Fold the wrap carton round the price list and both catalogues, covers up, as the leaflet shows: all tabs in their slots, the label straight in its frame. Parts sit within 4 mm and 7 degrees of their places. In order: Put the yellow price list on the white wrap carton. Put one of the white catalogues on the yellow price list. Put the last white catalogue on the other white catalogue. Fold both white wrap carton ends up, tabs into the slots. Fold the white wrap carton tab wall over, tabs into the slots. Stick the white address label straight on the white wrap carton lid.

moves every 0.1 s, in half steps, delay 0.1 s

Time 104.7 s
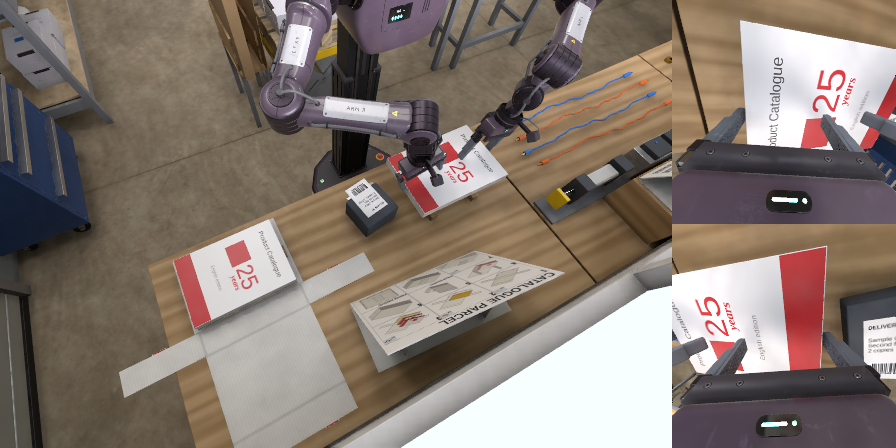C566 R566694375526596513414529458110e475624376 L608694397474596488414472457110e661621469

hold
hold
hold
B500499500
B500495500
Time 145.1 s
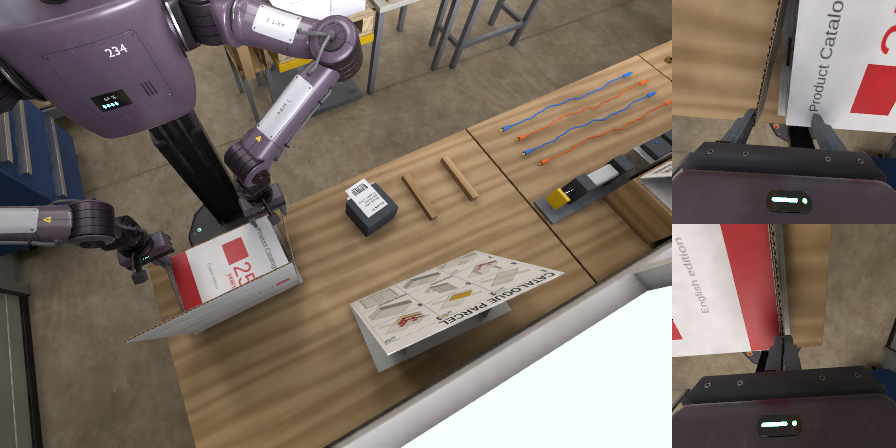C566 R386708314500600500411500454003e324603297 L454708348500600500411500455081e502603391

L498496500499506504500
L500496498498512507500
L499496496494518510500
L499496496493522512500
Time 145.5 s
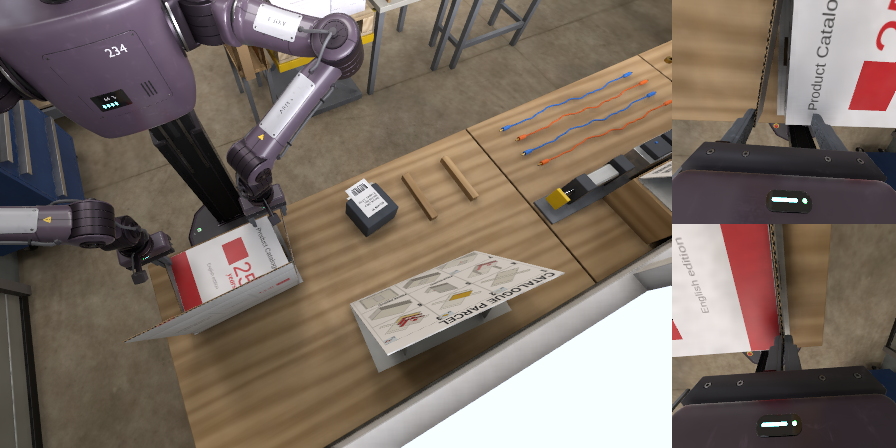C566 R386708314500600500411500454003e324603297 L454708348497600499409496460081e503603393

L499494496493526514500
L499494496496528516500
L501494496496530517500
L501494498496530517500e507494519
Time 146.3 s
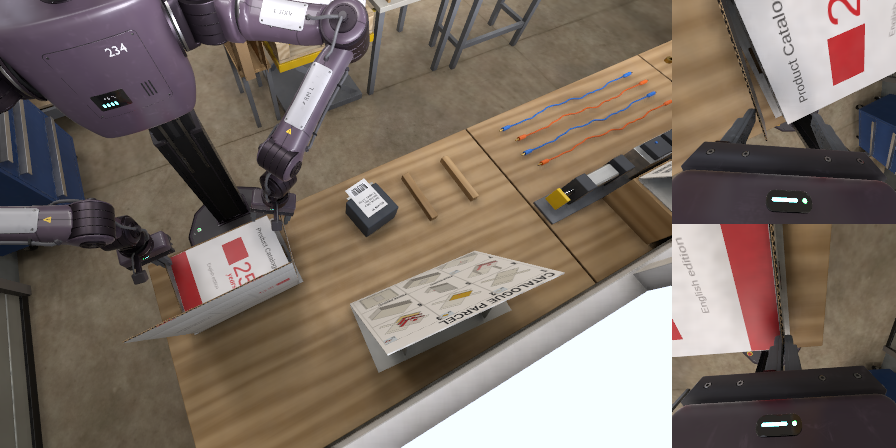C566 R386708314500600500411500454003e324603297 L455705346471596498404471501081e507602404

L503496495499528513500
L503498495498528509500
L503498495497528503500
L503500495496528501500e488486468
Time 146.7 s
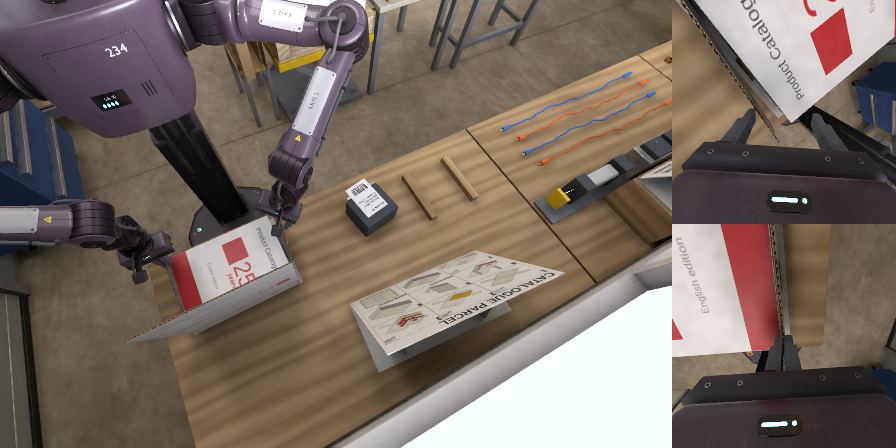C566 R386708314500600500411500454003e324603297 L456705345462592504410462523081e506602402

L505500495496530501500
L505500495496530501500
L505500495498528500500
L507500494496528501500
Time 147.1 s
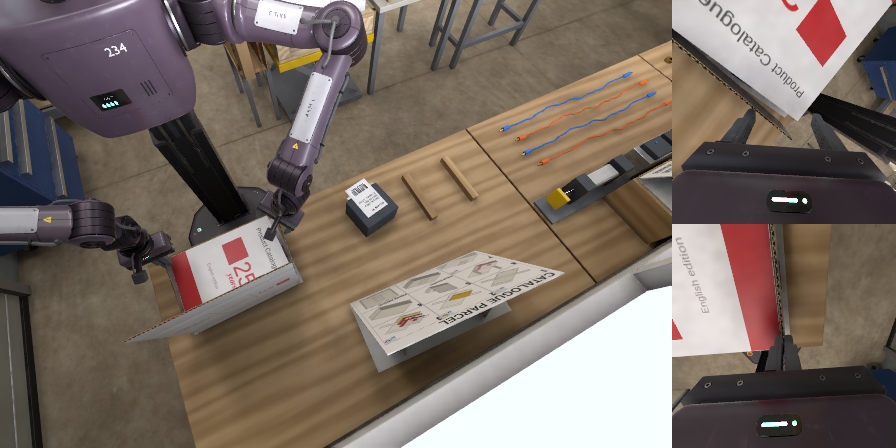C566 R386708314500600500411500454003e324603297 L457705343463592510419462544081e504600396

L507500494496528501500e493506479
L507500494496528501500e491512480
L504500493496528501500
L506500492496528501500
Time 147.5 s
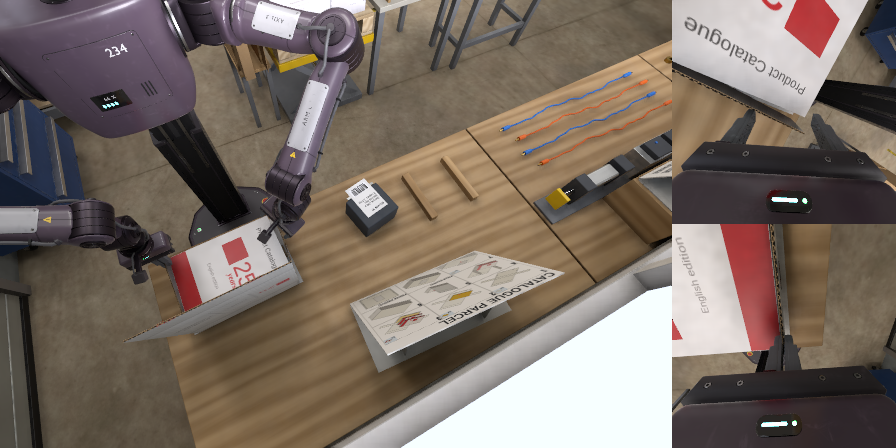C566 R386708314500600499411500454003e324603297 L459705342465592516431463562081e502600391

L508500492496528499500
L507500494496526499500
L505500495496520501500
L503500497498512500500
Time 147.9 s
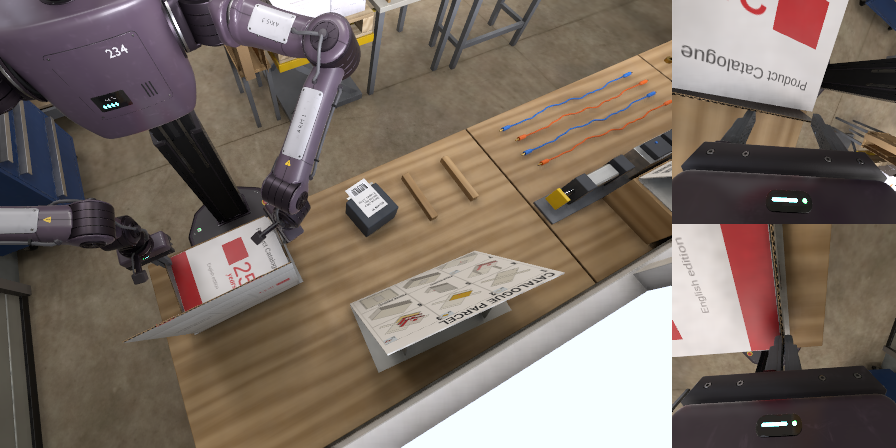C566 R386708314500600500411500454003e324603297 L461706340468593520445465576081e500599386

hold
hold
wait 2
L498502500
hold
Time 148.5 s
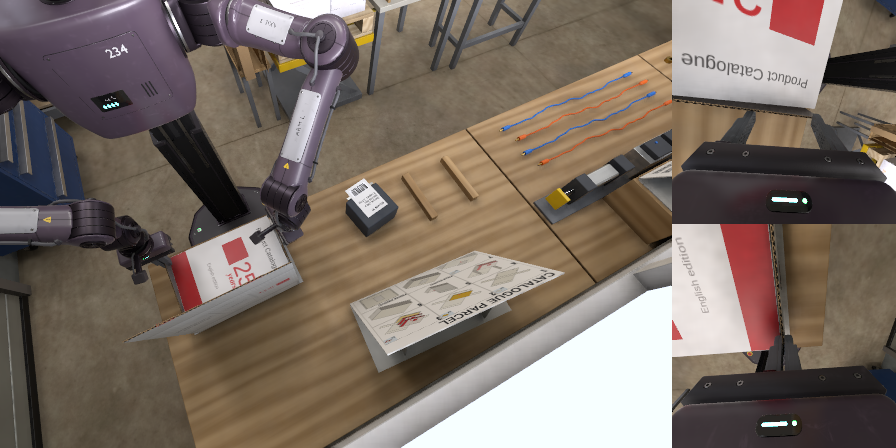C566 R386708314500600500411500454003e324603297 L461706339469593521450465579081e499598385

L498502500
L498504500
R498498500 L499498502
hold
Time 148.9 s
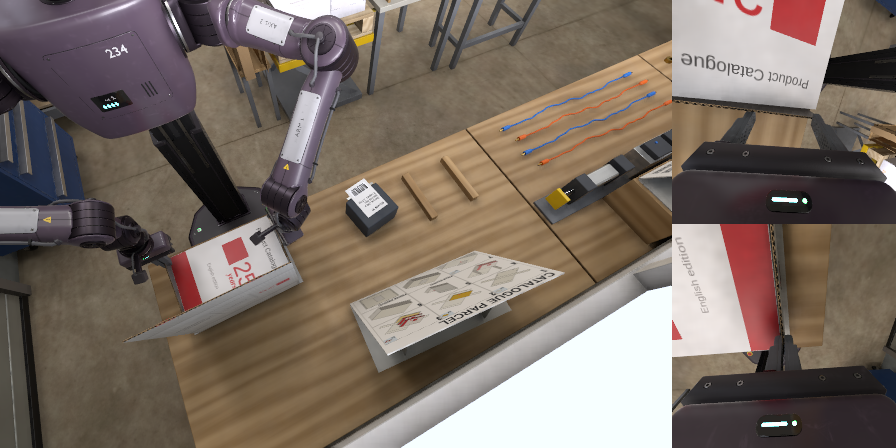C566 R386708314500600499411500454003e324603297 L461706339469593521450465579081e499599385

hold
R500500502
hold
hold
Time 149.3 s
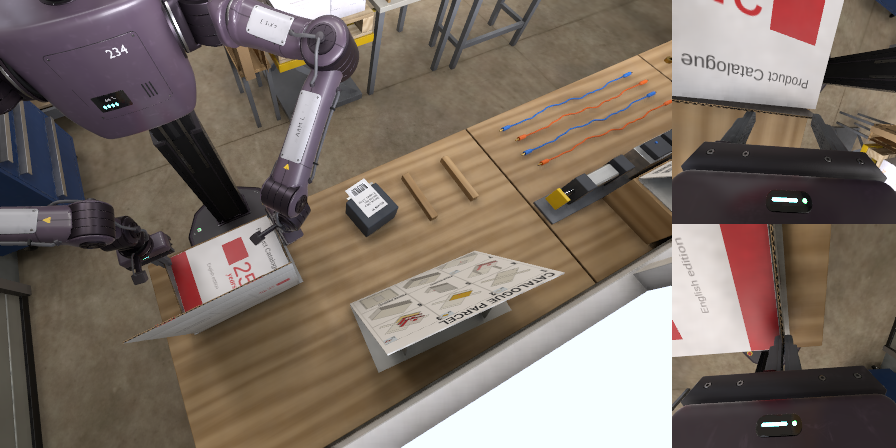C566 R386708314500600500411500454003e324603297 L461706339469593521450465579081e499599385

R498500500500500500540
R498500500500500500540
R498500500500500500540
R499500502500500500540
R499500502500500500540
R499500502500500500529
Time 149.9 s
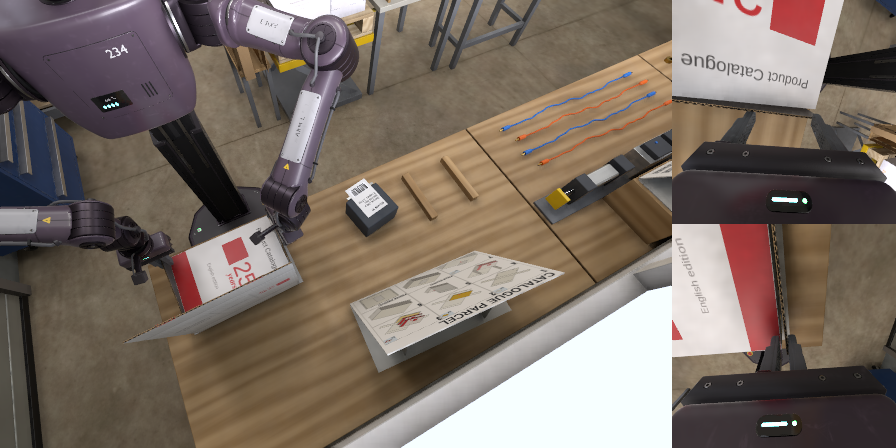C566 R386708314500600500411500454019e323603297 L461706339469593521450465579081e499599385

hold
hold
hold
R501498504501500496500
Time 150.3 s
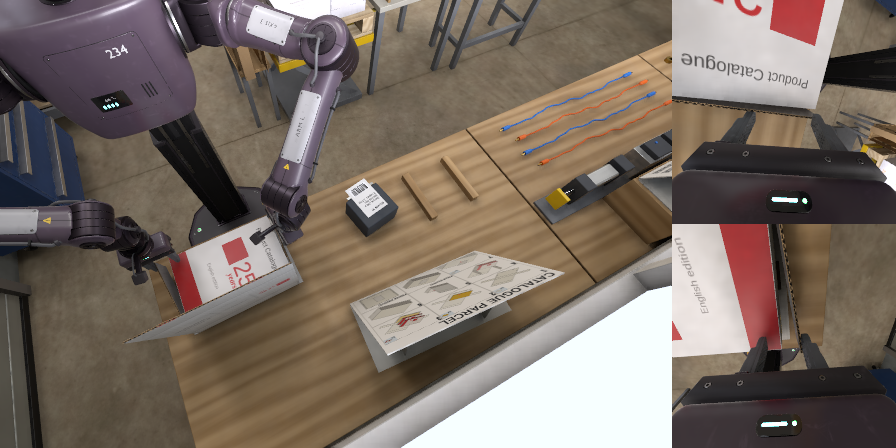C566 R386708314500600500411500454048e323603297 L461706339469593521450465579081e499599385

R503498505503500489500
R505502505508500484500
R508502506511500479500
R508502506512500474500
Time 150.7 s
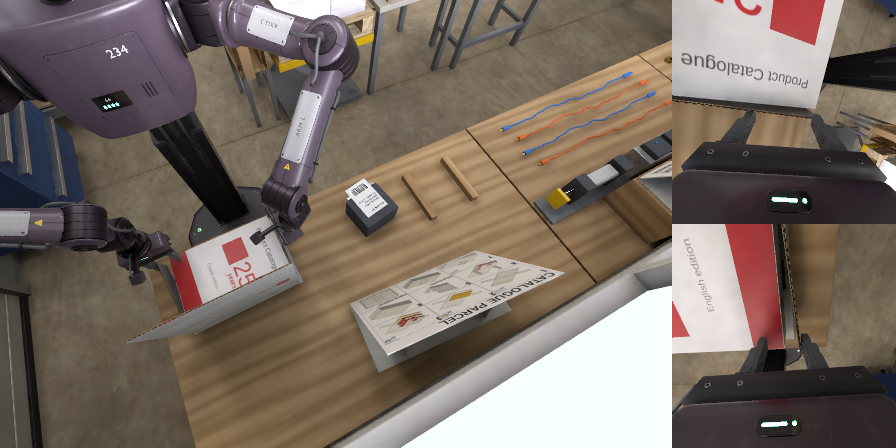C566 R387708314507600503411508455048e318604298 L461706339469593521450465579081e499599385

R508502506512500474500
R508502508513500476500
R510500506513500476500
R507500504509500479500
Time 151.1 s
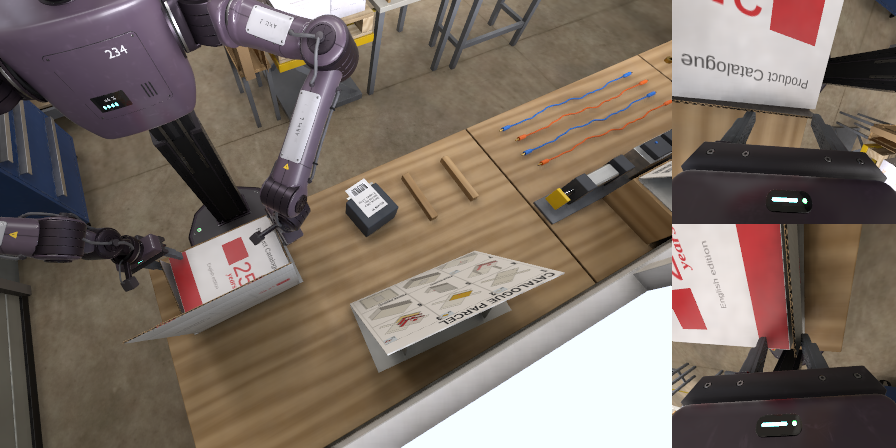C566 R389709316525596513415528456048e305607302 L461706339469593521450465579081e499599385

R505500503507500486500
R503500503504500493500
hold
hold
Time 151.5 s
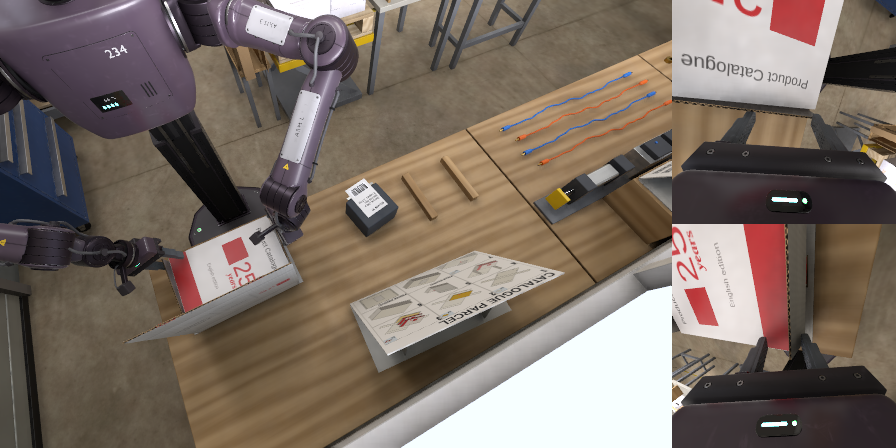C566 R390709316536592518419540458048e299609305 L461706339469593521450465579081e499599385

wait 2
R499500502 L499502502
R499500504 L499506502
L499508504
R501500504 L499508504
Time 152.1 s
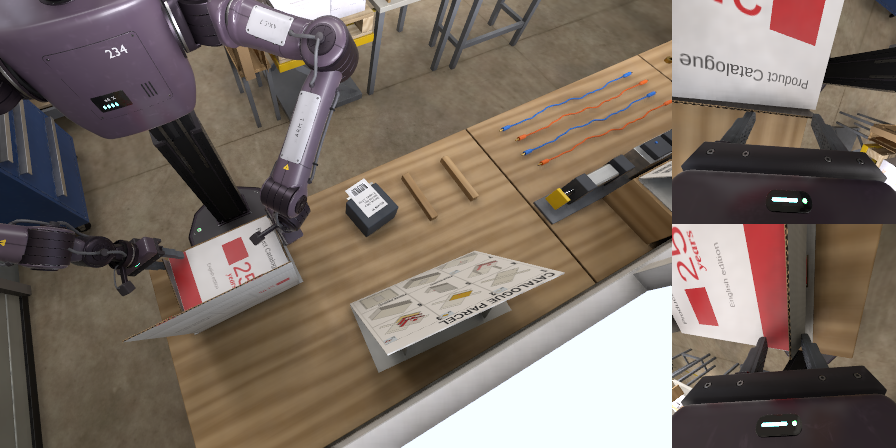C566 R390709316536592518419540458048e299610305 L461707339469593521450465579081e499599385

R501502504 L499508504
L499510502
L499510502
R499500502 L499508502
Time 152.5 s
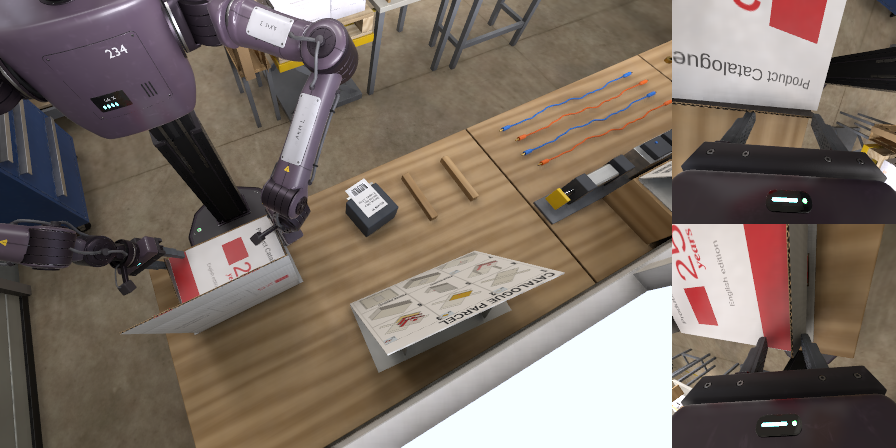C566 R390710317536592518419540458048e300610305 L461709340469593521450465579081e499600385

L499506502
R499502504 L499506504
L499506504e504516501
L499506502e502522501
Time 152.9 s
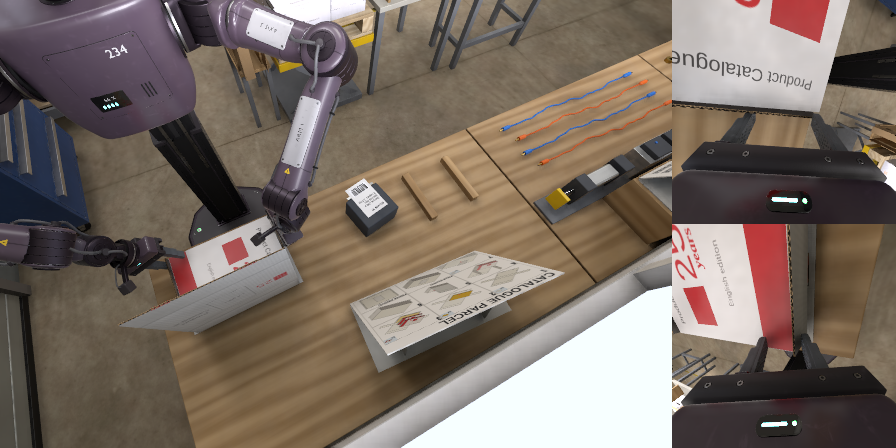C566 R390710317536591518419540458048e300610305 L460710340469593521450465579081e499601384

L499506504
L499504504
R499500502 L499504502
L499504502
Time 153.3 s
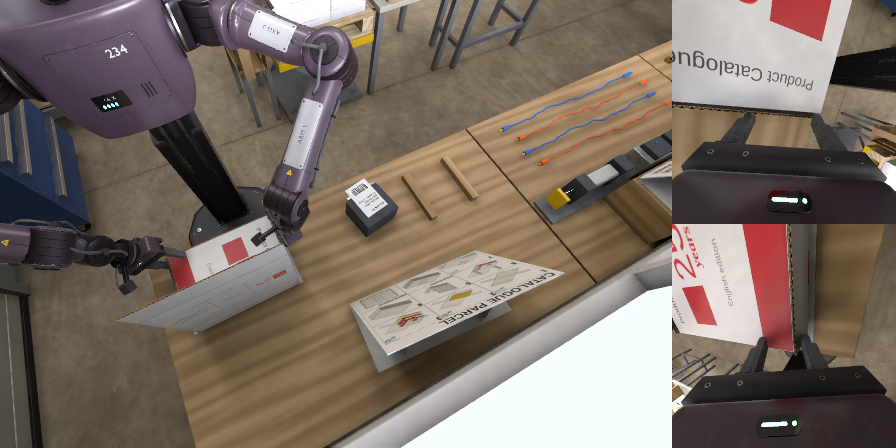C566 R390710317536592518419540458048e300610305 L460711340469593521450465579081e500604385

L499502502
L499502502
L499504502
L499506502
hold
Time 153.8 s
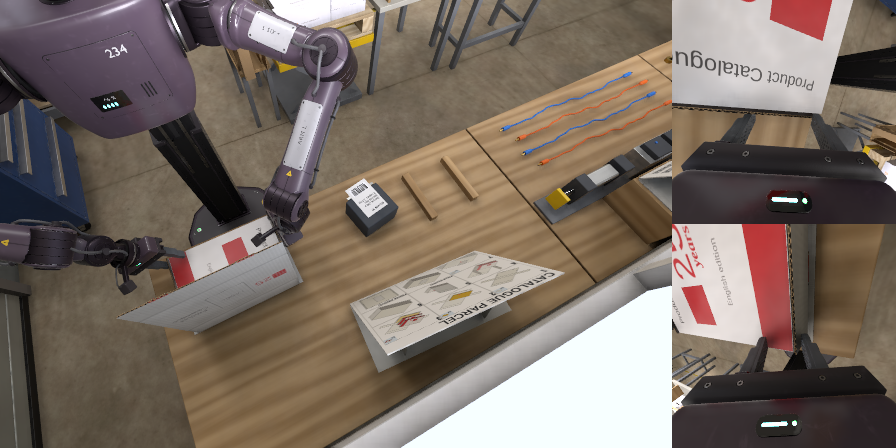C566 R390711317536592518419540458048e300610305 L460712340469593521450465579081e499604385

L500506502
hold
L500504502498500499500
hold
hold
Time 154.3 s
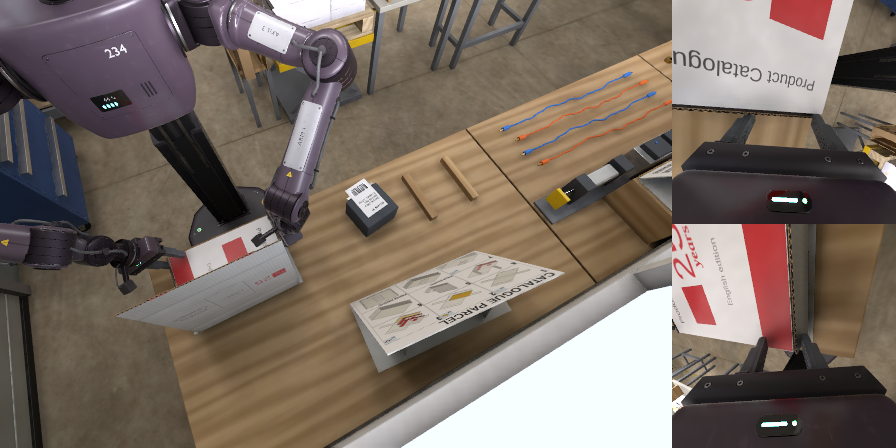C566 R390711317536591518419540458048e300610305 L460713340469593521450465579082e499605385

L500502502
R498500500 L502498501
R496498499 L503494503
R494496499 L505490505
R491496498 L508486506
R489496498e494490501 L510484508
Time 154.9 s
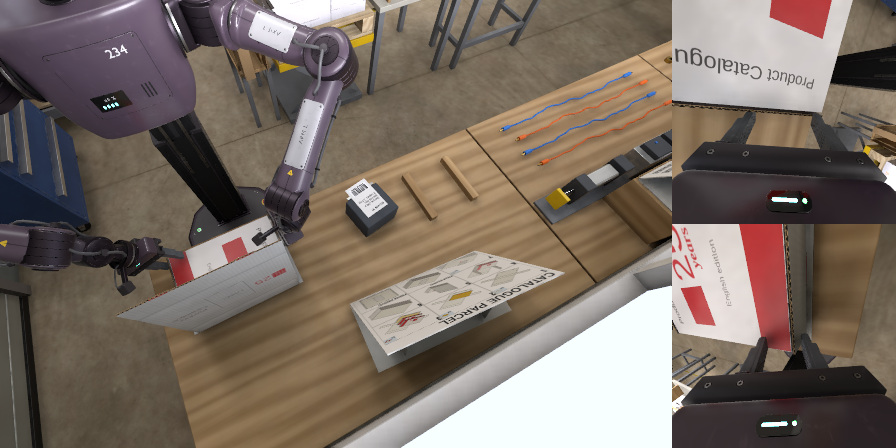C566 R389710316536592518418540458048e299610305 L461712341469593521450465579081e500604386

R492496500 L506490507
hold
L500498502
hold
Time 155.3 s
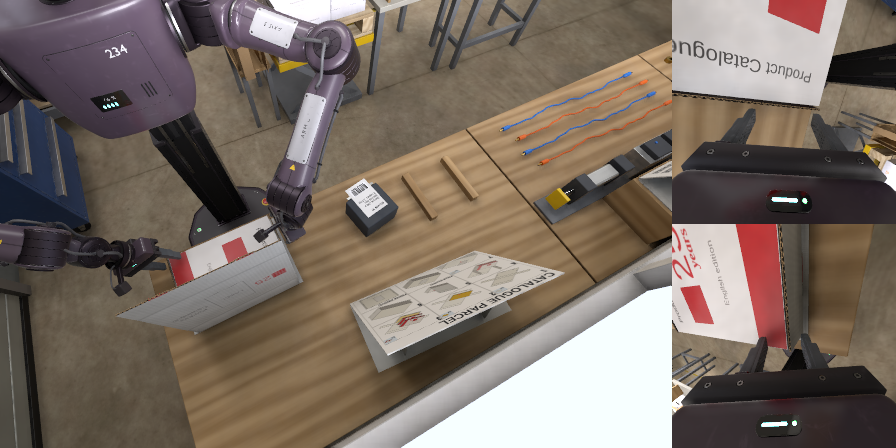C566 R388710316536591518419540458048e298609306 L462710342469593521450466579081e501603388

hold
hold
R498480499500500498508 L506492507
R497458495500500498519 L511486512
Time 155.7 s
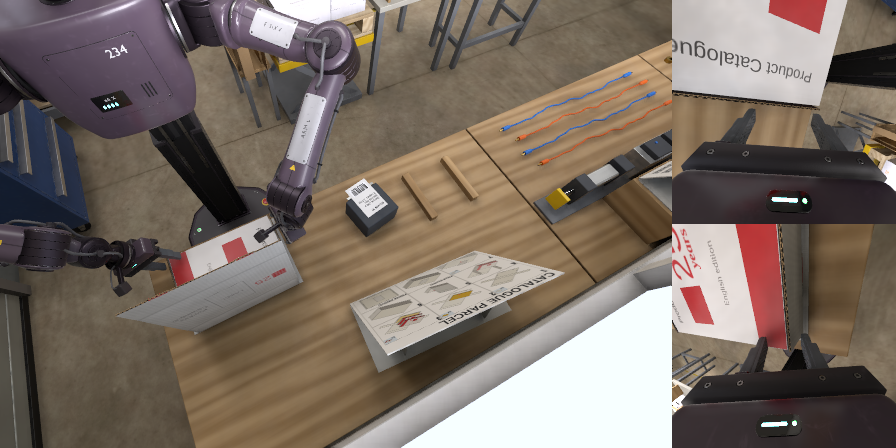C566 R388708316536591518419541458048e297608306 L463709342469593521450466579081e501602388

R500440490496496501500 L519478518
R503434487493490504522 L524474523
R514440482489484505500 L526472522
R524450482487478505503e538468480 L526474522500500500497
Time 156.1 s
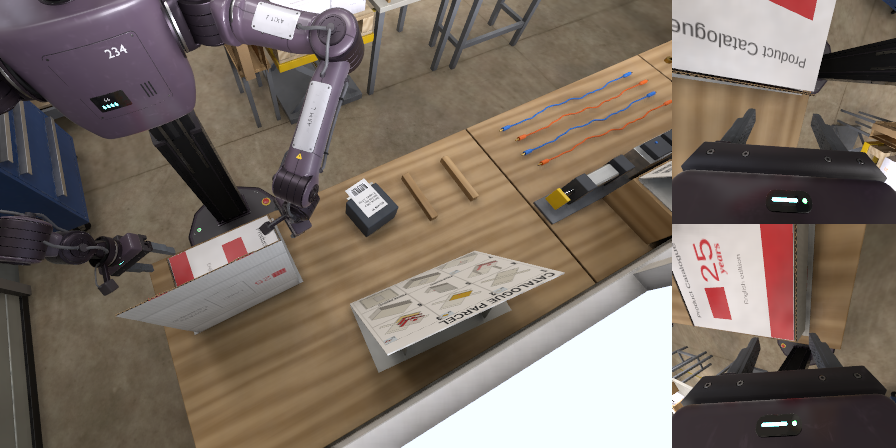C566 R388697313534592516421538453070e295604307 L467704345469593520450466579081e503600392

R528454479485476506500e544466479 L523480519497500497500
R528456479483476506500e545466481 L518486516492502494500
R526456479481476507500e543466483 L516490515490502492500
R526456479481474505506e544466487 L514494513489500490495
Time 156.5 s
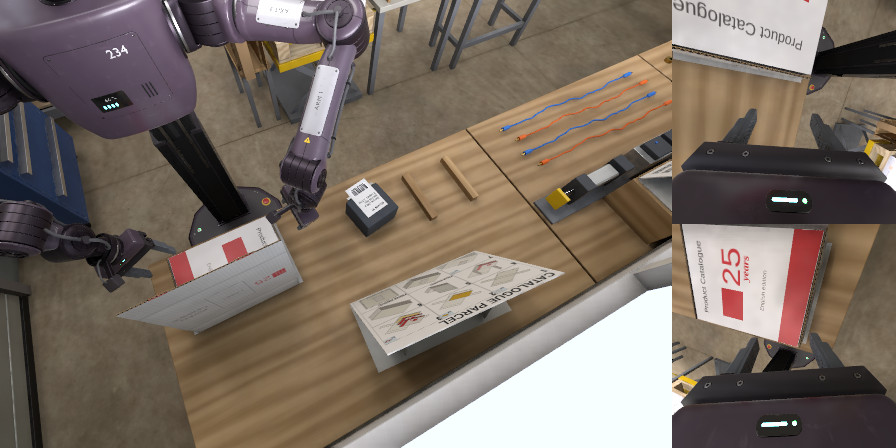C566 R394686308528595511429528435073e303597303 L472701349472595517449471581078e505598400

R526456481483474506500 L512494514489500490500
R526454481483476506500 L512494514487502491500
R528454481483476506500 L513494511487502491500
R528456481483476506505 L513492511489502490495
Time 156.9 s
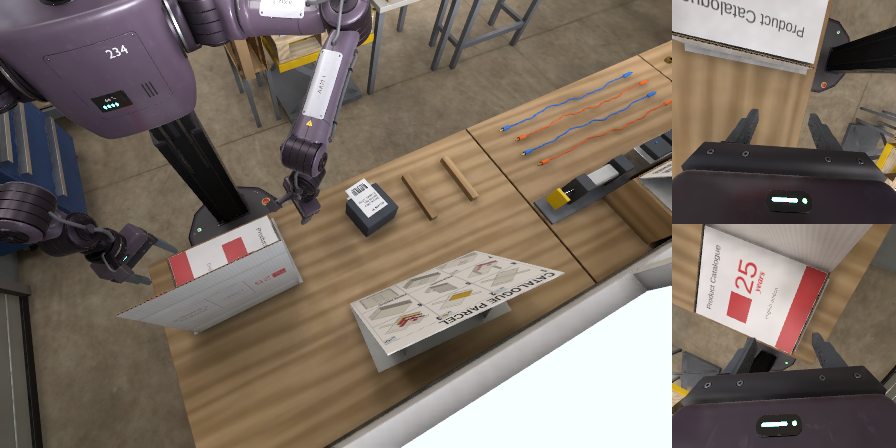C566 R400676303522597502443515419079e312589301 L475700351479597508448482584073e507597408

R528456479483476504500 L514494513489502490500
R526454479483476504503 L514494513487500491500
R524454480483476506500 L511492512487500491500
R526454479483476506503e541462508 L511492512489502490495e504512532
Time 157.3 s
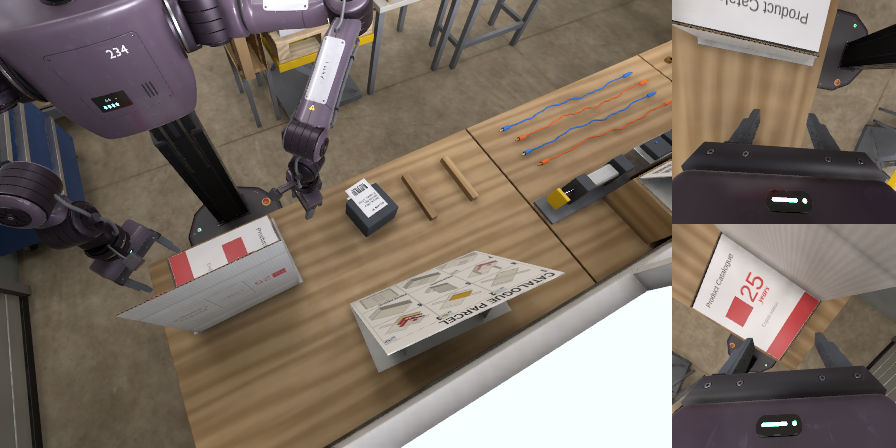C566 R407667298519598493459501409087e321582301 L479698354487599500448493585068e508597416

R528454479483476504500e537462509 L513492511489502490500e502516534
R526454479483476504503e535468510 L513494511489502490497e501514537
R526454479483474506500e536470512 L511492512489502488500
R526454479483474506503e536470514 L509492512489500490500
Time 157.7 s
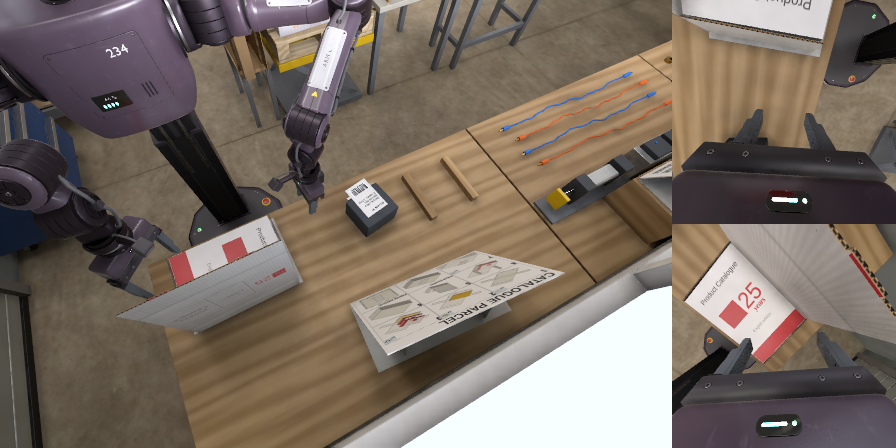C566 R414656293516597484477488403093e329574303 L482697356494599491449504586060e509600425

R528454479483476504500 L511492512487500491500
R528454479483476504503 L513492511487502491495
R526454479483476506500e531460525 L511492512489502490500
R526454479483476506503e530454532 L511492512489502490500
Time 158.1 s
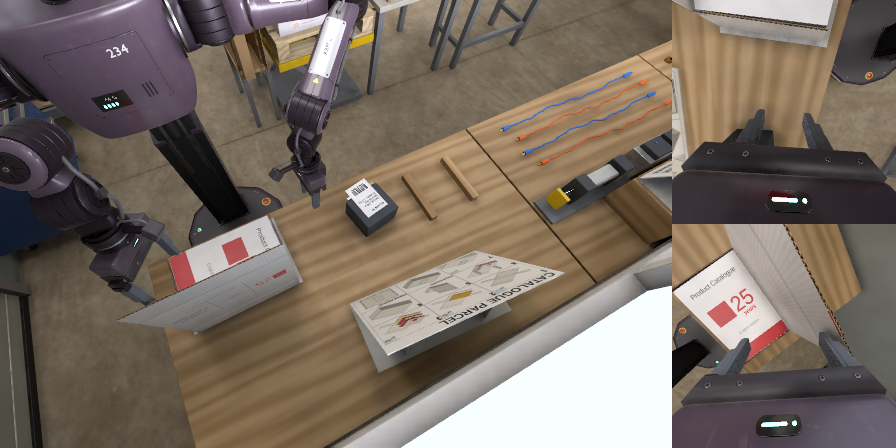C566 R420646288516595474497474403099e335568307 L485696358501598482451516586055e508602435

R528452479483476504500e527466526 L511492512487500491500
R528452481483476504503e526476520 L511492512487500491495
R526454479483476504500e523480519 L511490510489502488500
R526454479483476504503 L513490509489502488497
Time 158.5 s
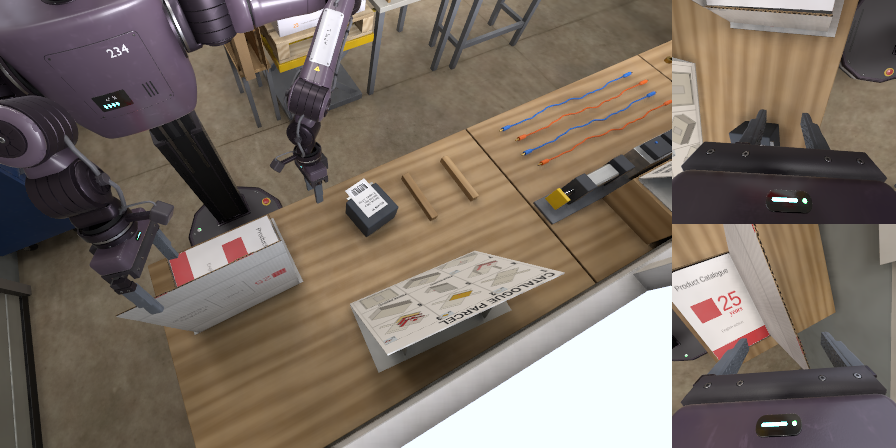C566 R427636283518592465517462409105e341559313 L488694361508596473453527584050e506605445

R526454479483476504500 L511492512487500491500
R527454477483476504500 L511492512487500491500
R529464468486480503500 L512490514489502490500
R531474457488484503500 L511490512489502490495
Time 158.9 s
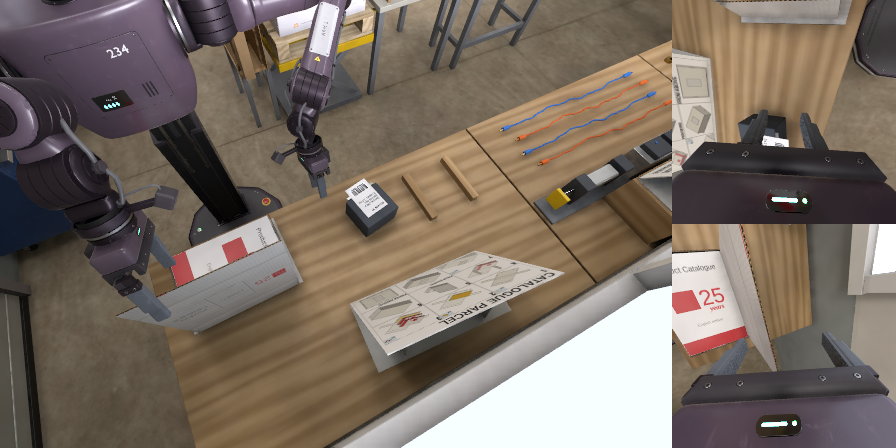C566 R434626278522588457534452419108e345555317 L491692363515592465456538581047e501608456

R530498447 L513492509487500491500
R526518448 L511492512489502490500
R513534470e527518491 L509492510492502492500
R499538494 L504492507492500494500
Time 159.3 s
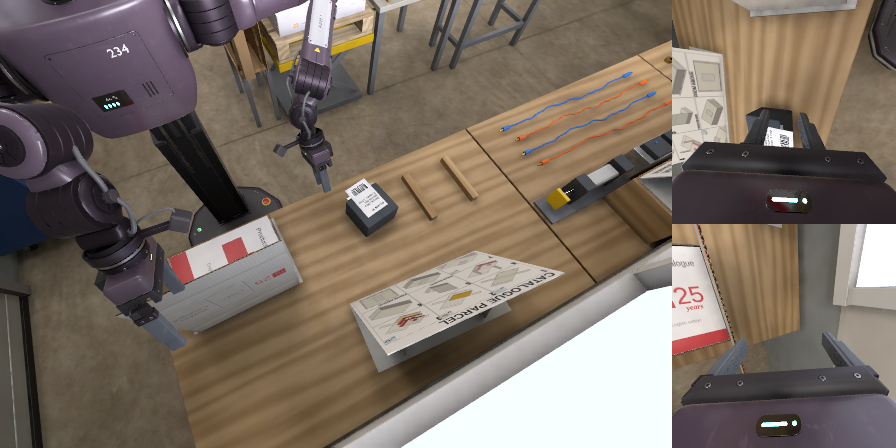C566 R441627267523587456539450423108e352558317 L495691365521588457460547578042e494612466

R493522506 L499494506
R493506506
L498498500
hold
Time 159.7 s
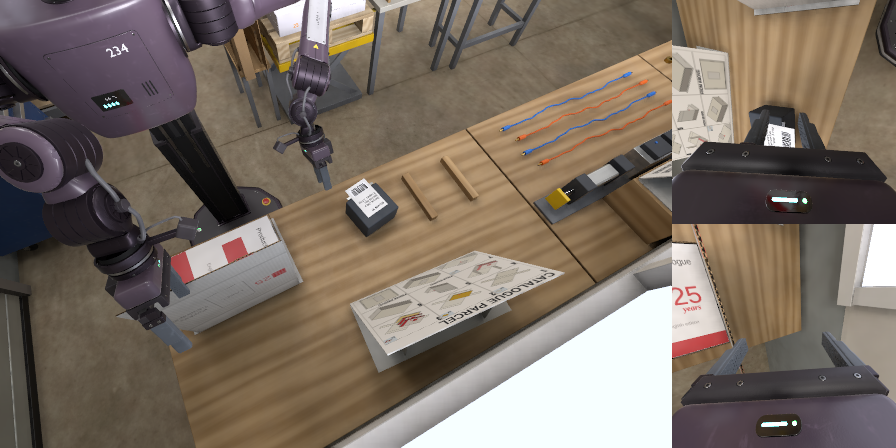C566 R440632267523586455539450423108e353559315 L495690366523586455461550577042e491612470

hold
hold
L496498501
R494496501 L494498501
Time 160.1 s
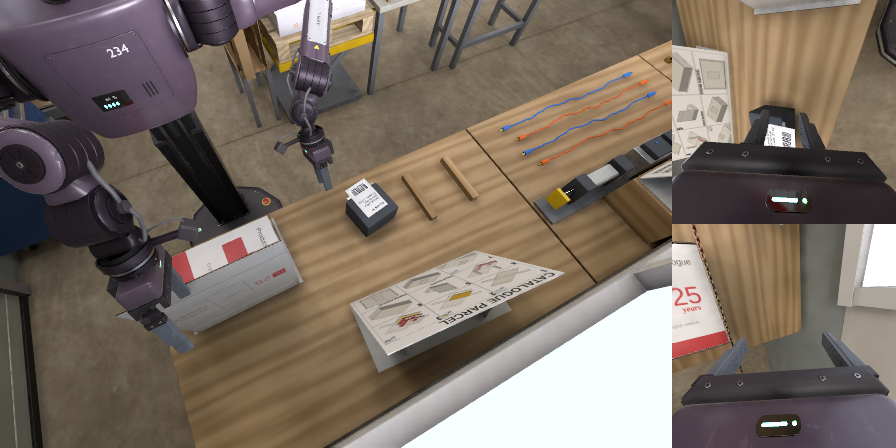C566 R441632267523586455539450423108e353559315 L495690366523586455461550577042e491612470

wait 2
L498498500
hold
R494502508
R488506519500500502500
